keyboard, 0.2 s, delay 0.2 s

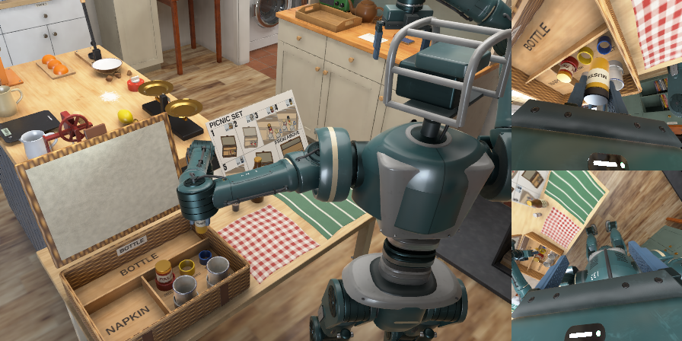R 380 466 1143, 0 100 0, 100 0 2, 110. L -152 930 1002, -4 91 -41, 99 0 -10, 35. Base. Camera 1102, 1 60 80, 100 -1 0

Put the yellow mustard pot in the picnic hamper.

L> a15 f30 s17 x10
